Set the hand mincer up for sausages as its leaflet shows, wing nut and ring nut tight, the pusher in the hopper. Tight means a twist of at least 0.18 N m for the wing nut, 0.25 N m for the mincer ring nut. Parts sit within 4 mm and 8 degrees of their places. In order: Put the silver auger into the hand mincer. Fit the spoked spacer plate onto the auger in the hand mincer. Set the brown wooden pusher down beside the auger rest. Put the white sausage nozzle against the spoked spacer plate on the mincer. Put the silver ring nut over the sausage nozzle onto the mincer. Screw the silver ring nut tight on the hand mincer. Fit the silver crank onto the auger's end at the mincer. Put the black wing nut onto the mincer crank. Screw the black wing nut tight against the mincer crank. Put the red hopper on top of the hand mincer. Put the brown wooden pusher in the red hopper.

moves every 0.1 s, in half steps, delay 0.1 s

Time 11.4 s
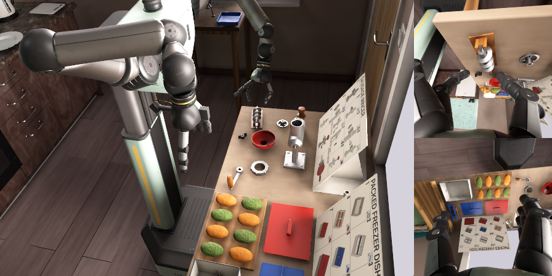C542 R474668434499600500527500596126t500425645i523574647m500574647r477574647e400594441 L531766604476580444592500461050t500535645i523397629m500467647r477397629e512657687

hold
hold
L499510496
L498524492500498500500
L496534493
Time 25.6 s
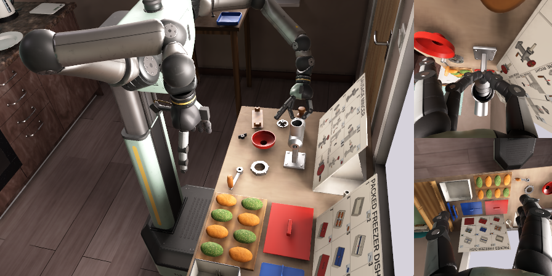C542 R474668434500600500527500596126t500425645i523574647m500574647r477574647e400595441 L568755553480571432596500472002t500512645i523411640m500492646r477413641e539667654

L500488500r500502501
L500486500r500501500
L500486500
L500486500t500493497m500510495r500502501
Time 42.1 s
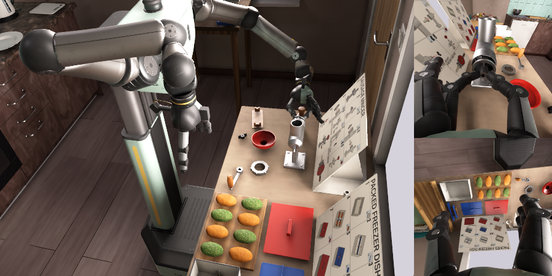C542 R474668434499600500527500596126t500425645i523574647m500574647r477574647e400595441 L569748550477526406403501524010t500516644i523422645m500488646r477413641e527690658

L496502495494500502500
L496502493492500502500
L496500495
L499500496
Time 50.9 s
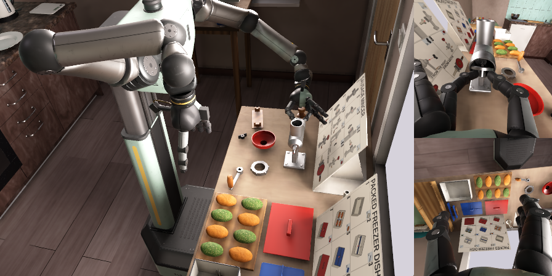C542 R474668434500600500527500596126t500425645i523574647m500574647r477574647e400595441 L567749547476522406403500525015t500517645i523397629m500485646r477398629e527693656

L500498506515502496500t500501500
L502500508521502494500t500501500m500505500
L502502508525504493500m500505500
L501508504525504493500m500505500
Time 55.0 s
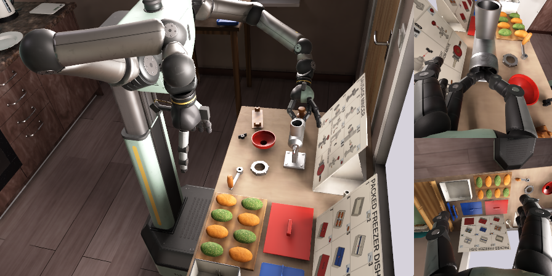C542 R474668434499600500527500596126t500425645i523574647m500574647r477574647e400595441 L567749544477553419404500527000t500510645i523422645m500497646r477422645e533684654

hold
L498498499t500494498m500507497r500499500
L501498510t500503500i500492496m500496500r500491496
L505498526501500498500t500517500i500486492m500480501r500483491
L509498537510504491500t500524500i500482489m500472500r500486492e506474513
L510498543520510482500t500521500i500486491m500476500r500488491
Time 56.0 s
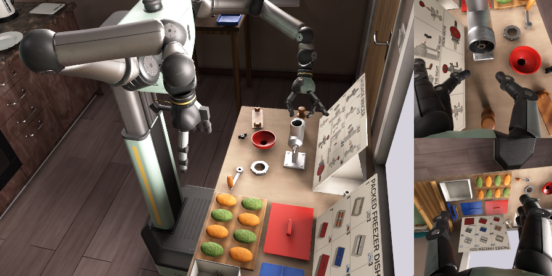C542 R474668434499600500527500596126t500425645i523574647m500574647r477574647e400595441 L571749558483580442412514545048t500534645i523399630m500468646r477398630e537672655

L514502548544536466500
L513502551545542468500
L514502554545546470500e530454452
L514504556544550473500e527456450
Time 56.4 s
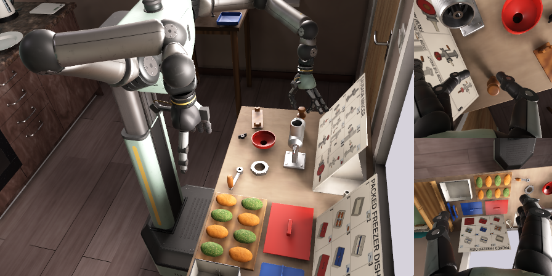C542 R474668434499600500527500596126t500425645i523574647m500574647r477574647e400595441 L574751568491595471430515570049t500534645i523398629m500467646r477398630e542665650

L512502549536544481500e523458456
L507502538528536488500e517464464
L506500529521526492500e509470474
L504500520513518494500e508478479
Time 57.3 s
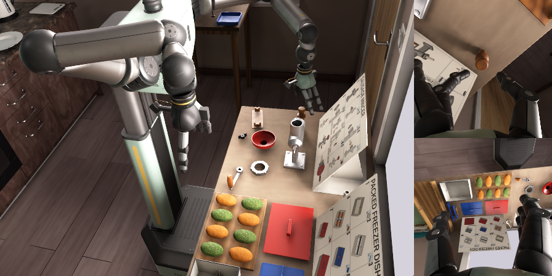C542 R474668434500600500527500596126t500425645i523574647m500574647r477574647e400595441 L577752579500600500462500592049t500534645i523398629m500467646r477398630e547653640

L493526498
L493538498
L496542499498500501500
L496540501
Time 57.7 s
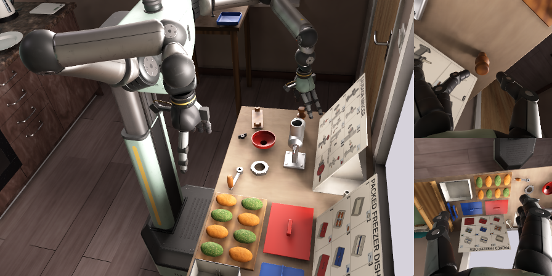C542 R474668434500600500527500596126t500425645i523574647m500574647r477574647e400595441 L576757579500600501462500592049t500534645i523398629m500467646r477398630e547656639

L498528501500500500500
L498518501
L498512501
L499506502
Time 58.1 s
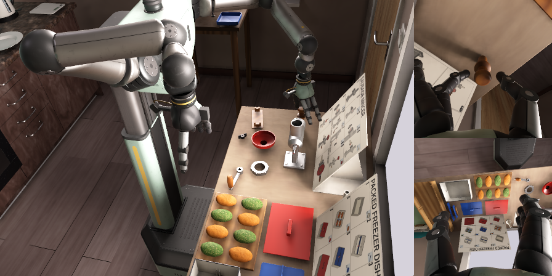C542 R474668434500600500527500596126t500425645i523574647m500574647r477574647e400595441 L576764578500600500462500592049t500534645i523398629m500467646r477398630e547660637

hold
hold
L499502502t500497500m500503500
L500504500t500493500m500507500
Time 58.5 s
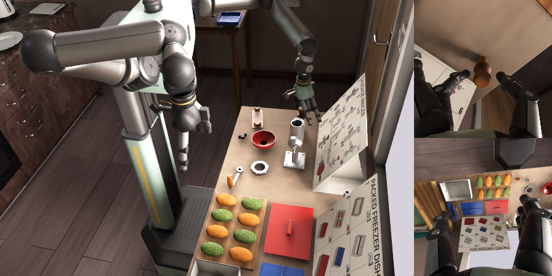C542 R474668434500600500527500596126t500425645i523574647m500574647r477574647e400595441 L576765579500600500462500592049t500534645i523398629m500468646r477398630e547661637

Lt500490500m500510500
Lt500488500m500511500
Lt500488500m500511500
L499498502498502499500t500488500m500511500
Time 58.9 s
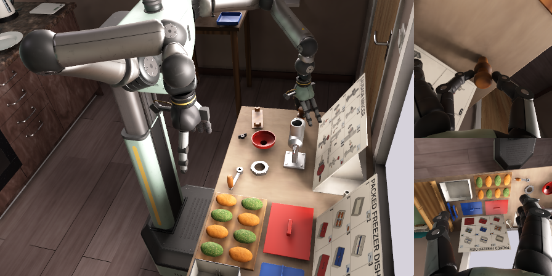C542 R474668434500600500527500596126t500425645i523574647m500574647r477574647e400595441 L576765578500600500462500592028t500524645i523398629m500478647r477398630e547661637

Lt500496499i500501501m500505499r500500499
L499500502500500500500t500492497i500502502m500513495r500502502
Lt500488494i500505504m500521490r500505504
Lt500487494i500506505m500522490r500506505
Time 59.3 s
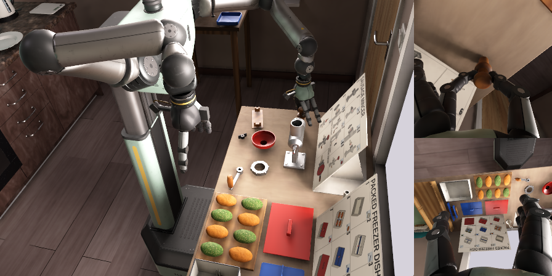C542 R474668434500600500527500596126t500425645i523574647m500574647r477574647e400595441 L576766578500600500462500593017t500518644i523400631m500484646r477402633e547661637

L498498501t500486495i500506505m500522491r500507505
Lt500487495i500506505r500506505
L499496502i500507505r500505504
L499486502i500507504m500522490r500506504
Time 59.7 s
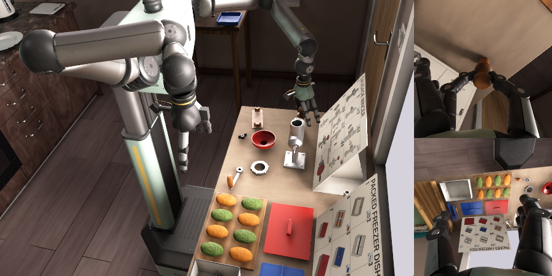C542 R474668434500600500527500596126t500425645i523574647m500574647r477574647e400595441 L576766578500600500462500593016t500518644i523406636m500484646r477408638e547661637

L494474502i500507504r500503502
L476474505i500507504
L455482509i500507504r500497498e495486520
L435490513
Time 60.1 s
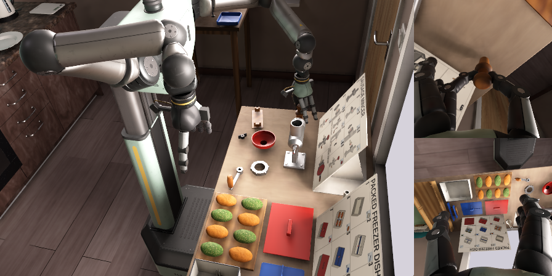C542 R474668434499600500527500596126t500425645i523574647m500574647r477574647e400595441 L573761579500600500462500593016t500518644i523415641m500484646r477414642e547659639

L423494516i500506503
L418498518
L417498516
L423500514
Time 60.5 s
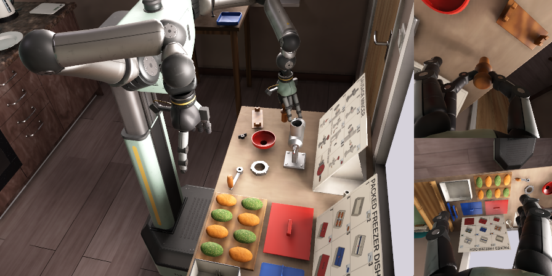C542 R474668434500600500527500596126t500425645i523574647m500574647r477574647e400595441 L557760582501600500462500593016t500518644i523421644m500484646r477413642e544659646

L431502514
L450506508e496504509
L471512506e499504502
L486516502e500508500
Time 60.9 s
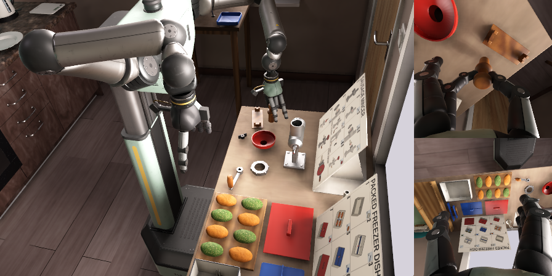C542 R474668434500600500527500596126t500425645i523574647m500574647r477574647e400594441 L543762584500600500462500593016t500518644i523421645m500484646r477413642e543661650

L494516502e501506498
L499508502
hold
hold
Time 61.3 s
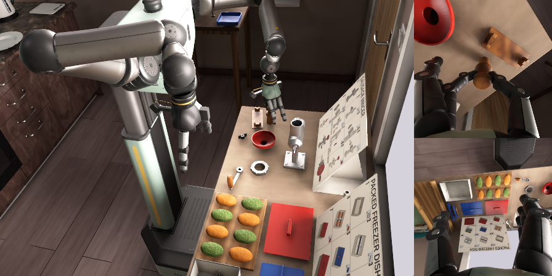C542 R474668434499600500527500596126t500425645i523574647m500574647r477574647e400595441 L543764584500600500462500593016t500518644i523421645m500484646r477413641e543662650

L499500502498500501500
L497502505495500497500
L494502508492498494500
L493502506
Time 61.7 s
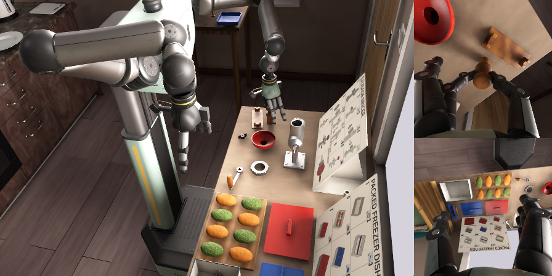C542 R474668434500600500527500596126t500425645i523574647m500574647r477574647e400595441 L543765584501600498462503592016t500518644i523421645m500484646r477413641e542662651

L497504503498500499500
L498506501
L498506501
hold
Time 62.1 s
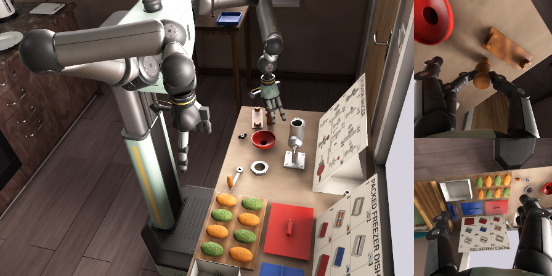C542 R474668434500600500527500596126t500425645i523574647m500574647r477574647e400595441 L542766585503600496462505592016t500518644i523421645m500484646r477413641e541663654

L499498502
hold
hold
hold
hold
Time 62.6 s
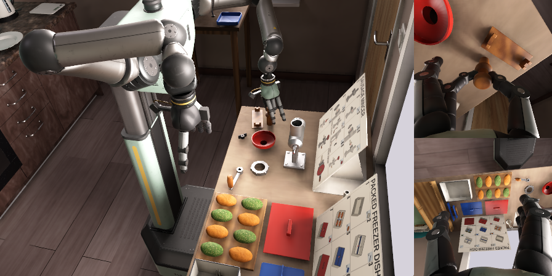C542 R474668434500600500527500596126t500425645i523574647m500574647r477574647e400595441 L542766585503600496462505592016t500518644i523421645m500484646r477414642e540663654

hold
Lt500490496m500518492r500499499
L498500501t500496499m500507498r500499500
Lt500501500m500499500
Lr500499499
Lt500501500
Lt500501500m500500499
Lt500503500m500498500
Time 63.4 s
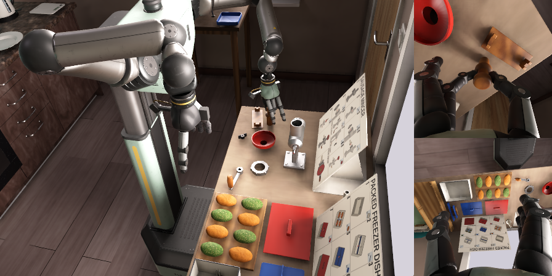C542 R474668434500600500527500596126t500425645i523574647m500574647r477574647e400595441 L542766585503600496462505592020t500519644i523421645m500482646r477414641e541663654

Lt500507500i500493497m500493500r500495497
Lt500511500i500487493m500490500r500490493
Lt500511500i500486492m500489500r500489492
Lt500507500i500487491
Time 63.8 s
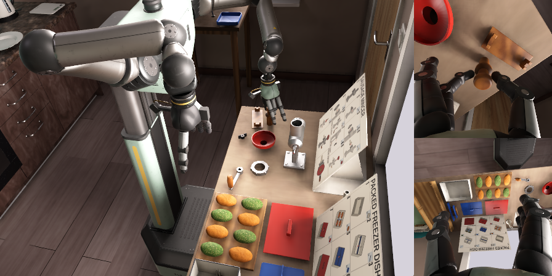C542 R474668434500600500527500596126t500425645i523574647m500574647r477574647e400595441 L542766585503600496462505592035t500527645i523413640m500475646r477407637e541663654

Li500488491r500493494
L498498501499502498500i500491493
hold
L499498502500500500500r500498498
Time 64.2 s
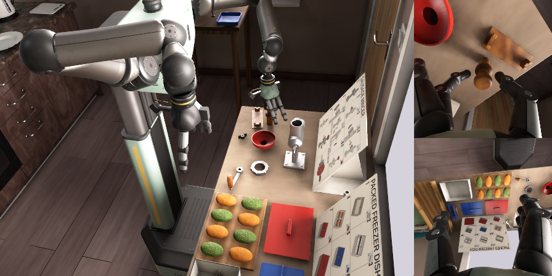C542 R474668434500600500527500596126t500425645i523574647m500574647r477574647e400595441 L542766585503600496463505593045t500532645i523399631m500469646r477399631e540663654

Li500499499
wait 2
L498486501
L498472501
L499454502
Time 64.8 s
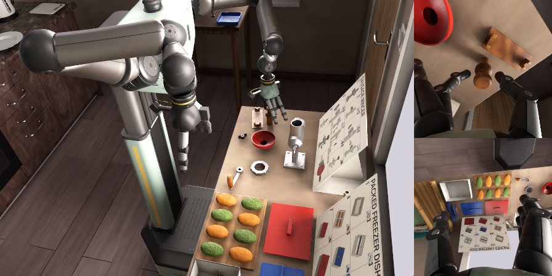C542 R474668434499600500527500596126t500425645i523574647m500574647r477574647e400595441 L542764585503600496462505592045t500532645i523398629m500469646r477398629e540661654

L501438504500498500500
L519424509501484502500e502446506
L538416516504468505500e506420500
L556414521507456508500e505404494
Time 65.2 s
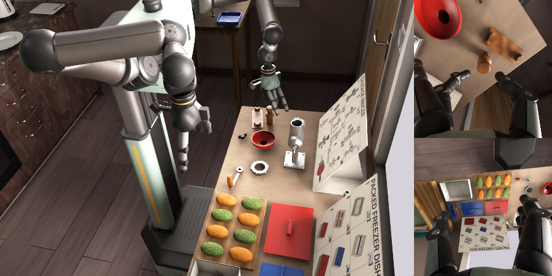C542 R474668434500600500527500596126t500425645i523574647m500574647r477574647e400595441 L544752586503600496458505590045t500532645i523398629m500469646r477398629e540655656

L566418527507446510500e499406490
L570420527509442508500e497418488
L570422527509442508500e496426480
L567424529510446505500e498438478
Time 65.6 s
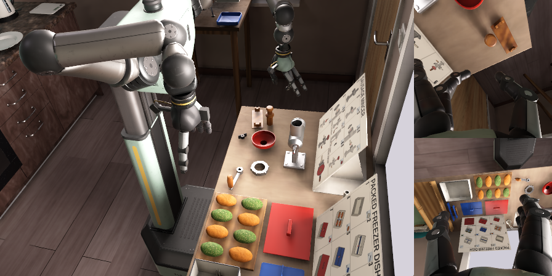C542 R474668434499600500527500596126t500425645i523574647m500574647r477574647e400595441 L559732591496600501423496564045t500532645i523398629m500469646r477398629e540631654

L559434525509452504500e498444471
L545448518507462504500e499458475
L531462514505474503500e501476481
L515480508504486501500
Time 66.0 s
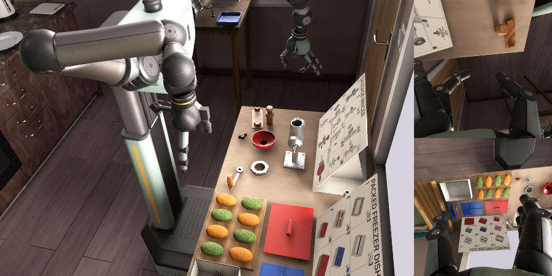C542 R474668434500600500527500596126t500425645i523574647m500574647r477574647e400595441 L570720596492600504408491537045t500532645i523398629m500469646r477398629e539623651

L506492505502496499500
L499498502
hold
hold
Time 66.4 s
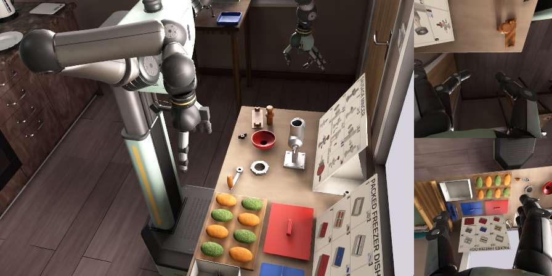C542 R474668434500600500527500596126t500425645i523574647m500574647r477574647e400595441 L573717597491599505405489531045t500532645i523398629m500469646r477398629e539621649

hold
Lt500502501i500501501m500498501r500501501
Lt500512504i500507506m500489503r500507506
Lt500527504i500517512m500476503r500517512
Lt500537500i500522514m500464500r500524514
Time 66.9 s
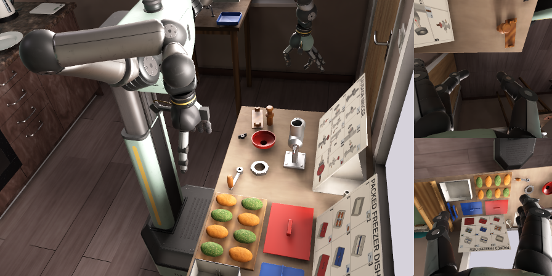C542 R474668434500600500527500596126t500425645i523574647m500574647r477574647e400595441 L573717597491599505406490531067t500543648i523405635m500458649r477405635e539621649

Lt500533497i500521512r500521512
Lt500522496m500481497
Li500507503m500491498r500506503
hold
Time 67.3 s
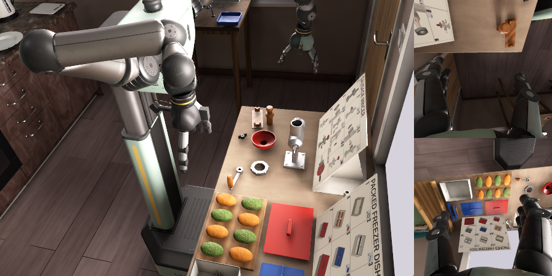C542 R474668434500600500527500596126t500425645i523574647m500574647r477574647e400595441 L573717597491599505406490531126t500573646i523424646m500429648r477424646e539621649

Lt500501499
B500499498
B501497489
B503494477
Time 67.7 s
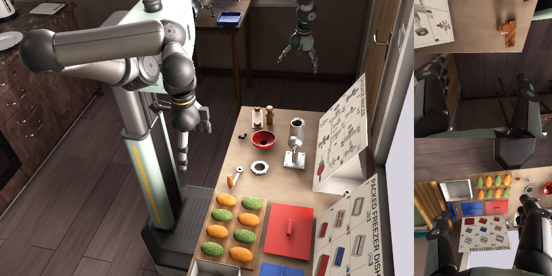C542 R474668434499600500528500596126t500425645i523574647m500574647r477574647e400595441 L573717596491599505406490532126t500575645i523426647m500426647r477426647e539621649

B505491464
B506488454
B507486444
B508483435
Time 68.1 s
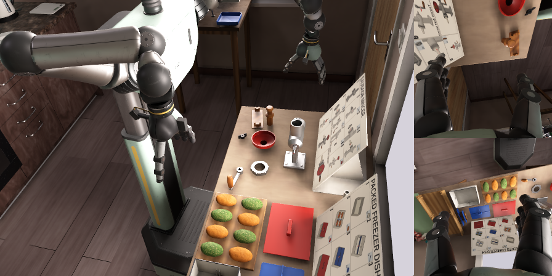C542 R459668425499600500539500592126t500425645i523574647m500574647r477574647e389595440 L577717574491599506410490543126t500575645i523426647m500426647r477426647e548622634

B508481430
B508481427
B508481425
B509480424
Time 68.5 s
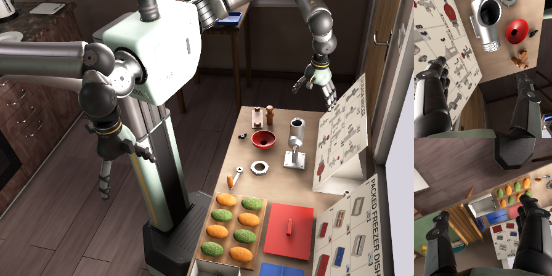C542 R429668413500600501558500582126t500425645i523574647m500574647r477574647e365595443 L576717533493599508421489561126t500575645i523426647m500426647r477426647e561621599

B509481429
B508483434
B507485442
B506487451
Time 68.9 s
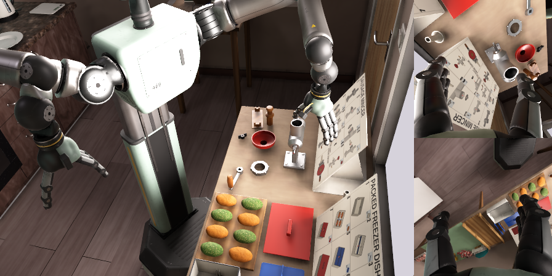C542 R395668407500600501575500566126t500425645i523574647m500574647r477574647e337595454 L566717490495599510438489577126t500575645i523426647m500426647r477426647e567621553

B504491462
B503494473
B502497486
hold
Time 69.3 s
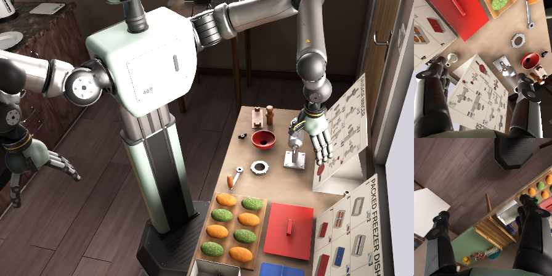C542 R382668408500600501580500559126t500425645i523574647m500574647r477574647e328595459 L560717476496599510444490583126t500575645i523426647m500426647r477426647e566621538

hold
hold
hold
hold
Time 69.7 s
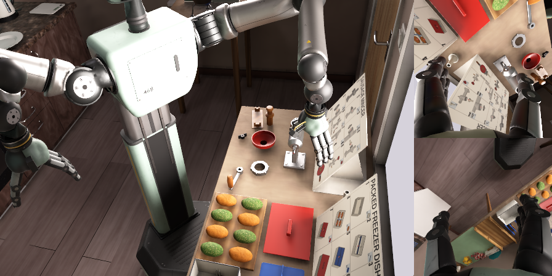C542 R383668408500600500580500559126t500425645i523574647m500574647r477574647e329595459 L561717476496599510444490582126t500575645i523426647m500426647r477426647e566621538

L506506499t500498500i500502500m500502500r500502500
L514516498t500494500i500506500m500506500r500506500
L524526495498498499500t500491500i500509500m500509500r500508500
L530534492t500490500i500510500m500510500r500510500
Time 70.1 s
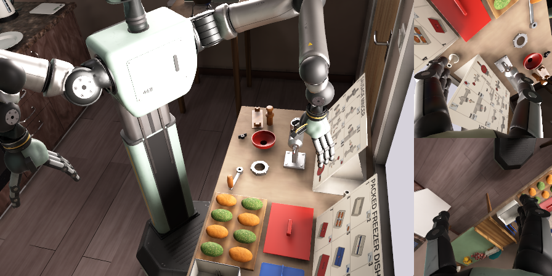C542 R383668408500600501580500559126t500425645i523574647m500574647r477574647e329595459 L562720476496599510444490582123t500571645i523430647m500431647r477431647e566622538

L533538492497498498500t500490500i500510500m500510500r500510500
L531536491t500492500i500510500m500510500r500510500
L530534492497498498500t500494499i500510499m500510499r500510499
L530536492t500494499i500511499m500510499r500510499
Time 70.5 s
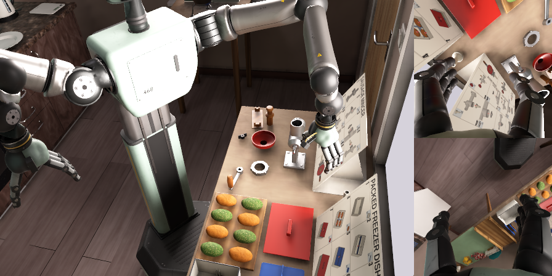C542 R383668408500600501580500559126t500425645i523574647m500574647r477574647e329595459 L570728473497600508443491582099t500560645i523443647m500443647r477443647e567627535

L533536492498498499500t500494500i500511500m500510500r500511500
L531536491498498499500t500492500i500511500m500511500r500511500
L531536491497498498500t500491500i500511500m500511500r500511500e497516480
L530534492t500491500i500511500m500512500r500511500e497518480
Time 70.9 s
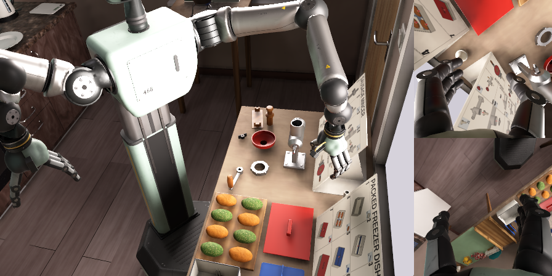C542 R383668408500600501580500559126t500425645i523574647m500574647r477574647e329595459 L578737470498600507441493581076t500552645i523458646m500458647r477458646e567633531

L526530494497498498500t500491500i500512500m500511500r500511500e501528488
L521524495t500490500i500512500m500512500r500512500e501530491
L514516498t500490500i500512500m500512500r500512500e500524490
L510510497t500490500i500505500m500505500r500505500
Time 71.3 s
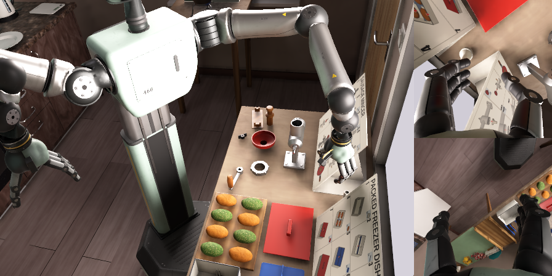C542 R383668408500600501580500559126t500425645i523574647m500574647r477574647e328595459 L582743469499600506440494580056t500543645i523470647m500470647r477470647e567637529

Lt500490500i500504500m500505500r500505500
Lt500489500i500502500
Lt500495500i500501500m500501500r500501500
Lt500496499i500503500m500503500r500503500
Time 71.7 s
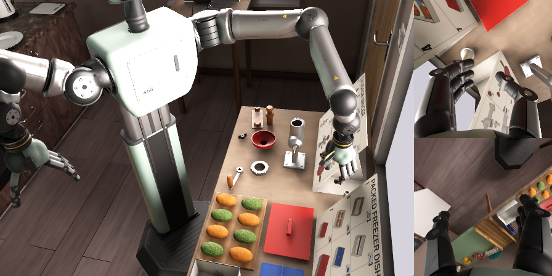C542 R383668408500600501580500559126t500425645i523574647m500574647r477574647e328595459 L583744468499600506441495580038t500532645i523476646m500476647r477476647e567639529

Lt500498500i500501500m500501500r500501500
Lt500495500
L507504500502500501500t500495500
L515510496505500504500t500495499i500502500m500502500r500502500
L525514493506500505500t500498500i500499500m500499500r500499500
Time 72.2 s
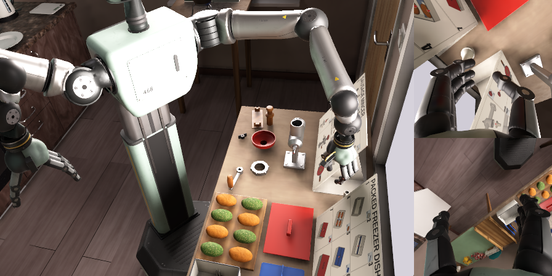C542 R383668408500600500580500559126t500425645i523574647m500574647r477574647e328595459 L585745468497600507441493580031t500526645i523477646m500477647r477477647e566640526

L533518489508500506500i500499500m500499500r500499500
L537522487510498507500r500499500
L535522489511498508500
L525520489
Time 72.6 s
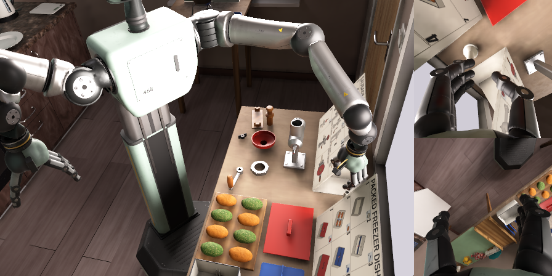C542 R383668408500600500580500559126t500425645i523574647m500574647r477574647e329595459 L592749466492599513440485579031t500526645i523476646m500477647r477476647e562645516

L513520489500500500500
L504516498497498498500
L499514502494498498500
hold
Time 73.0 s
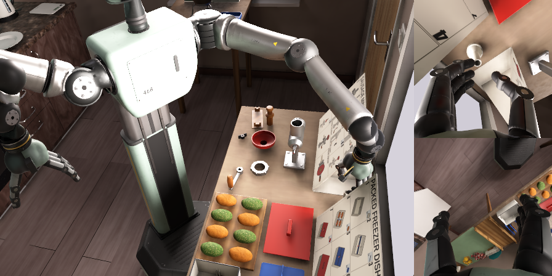C542 R383668408500600501580500559126t500425645i523574647m500574647r477574647e328595459 L594753463491599514440483578031t500525645i523476646m500476647r477477647e557652507

L500502503
hold
hold
L497506500497498498500
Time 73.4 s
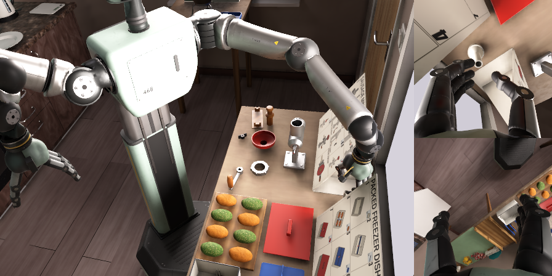C542 R383668408500600501580500559126t500425645i523574647m500574647r477574647e328595459 L594754463491599513440485578031t500525645i523476646m500476647r477477647e557652508

L498514499494498498500
L498520499492498497500
L497524498491498499500
L497528498490496497500
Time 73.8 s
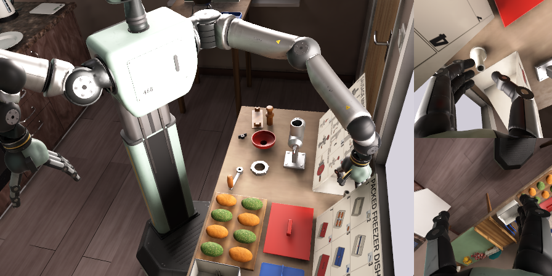C542 R383668408500600501580500559126t500425645i523574647m500574647r477574647e328595459 L594758462493599508438489578031t500525645i523476646m500476647r477477647e559653511

L495528496490496497500
L495526496490496497500
L495526496490496497500
L497522498492498497500
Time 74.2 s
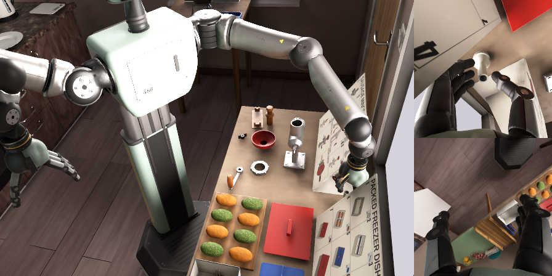C542 R383668408500600501580500559126t500425645i523574647m500574647r477574647e328595459 L593764461495600501436496577031t500525645i523476646m500476647r477477647e562656516

L497518500494498498500
L496512499494498498500
L497508500
hold
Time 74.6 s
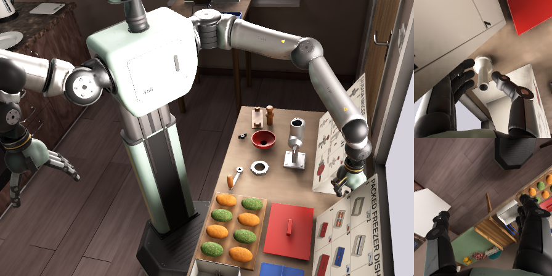C542 R383668408500600501580500559126t500425645i523574647m500574647r477574647e328595459 L593768460496600497435500576031t500525645i523476646m500476647r477477647e563658519

L499500502
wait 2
L499500504499500502500t500498500i500501500m500502500r500502500
L498500506t500495500i500505500m500505500r500505500
Lm500505500
